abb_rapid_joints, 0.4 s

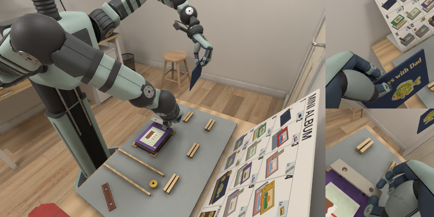R joints 117 9 26 86 -9 -34 -67, 493 -28 57, -20 -4 -98, 16 98 -8, 8, tips 14 24 91, 16 52 92, 5 38 54, -8 36 48. L joints 136 55 42 108 30 -11 -34, 534 207 192, -7 -42 -91, -99 16 0, 0, tips 13 -35 104, 17 -46 106, 4 -45 105, -10 -43 102. Torso joints 752. Base. Camera 709 -464 534, -37 68 -63, 91 42 -8
T_ROB_R: MoveAbsJ [116.8,9.1,26.1,86.2,-8.6,-34.4,-66.9], vmax, fine, tool0;
T_ROB_R: g_MoveTo 8.2;
T_ROB_R: Set_thumb [14.4,23.9,91.0];
T_ROB_R: Set_index [15.6,51.7,92.2];
T_ROB_R: Set_middle [5.3,37.6,54.0];
T_ROB_R: Set_ring [-8.5,35.8,48.0];
T_ROB_L: MoveAbsJ [135.8,55.1,41.6,107.5,30.2,-10.9,-33.9], vmax, fine, tool0;
T_ROB_L: g_MoveTo 0.0;
T_ROB_L: Set_thumb [13.3,-34.7,103.9];
T_ROB_L: Set_index [16.9,-45.6,105.7];
T_ROB_L: Set_middle [3.6,-44.7,104.6];
T_ROB_L: Set_ring [-10.1,-43.3,101.8];
Set_torso [752.0];
Set_base [0.0,0.0,0.0];

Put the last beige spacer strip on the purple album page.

T_ROB_R: MoveAbsJ [116.3,10.4,25.6,88.2,-10.0,-30.5,-69.0], vmax, fine, tool0;
T_ROB_R: g_MoveTo 0.0;
T_ROB_R: Set_thumb [14.6,27.5,89.0];
T_ROB_R: Set_index [16.3,46.3,89.6];
T_ROB_R: Set_middle [5.3,37.1,54.5];
T_ROB_R: Set_ring [-8.4,35.4,48.2];
T_ROB_L: Set_thumb [15.0,-50.9,97.0];
T_ROB_L: Set_index [16.8,-33.5,100.4];
T_ROB_L: Set_middle [3.9,-41.3,102.7];
T_ROB_L: Set_ring [-9.9,-42.1,100.9];
Set_base [0.0,0.1,0.0];
